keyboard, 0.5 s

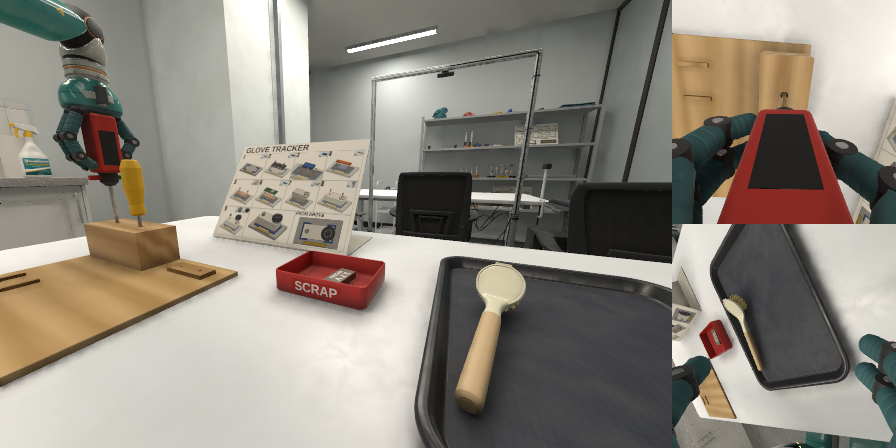R 408 -33 46, -37 77 53, 44 64 -63, 109, tips 0 -64 145, 12 63 146, -12 62 147. L -460 -23 503, 5 100 -2, 41 0 91, 35, tips 0 27 144, 12 -26 146, -12 -25 146. Base. Head 34 12. Camera 930, 0 20 98, 100 0 0

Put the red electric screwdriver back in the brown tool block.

R> x1 L> f1 x15
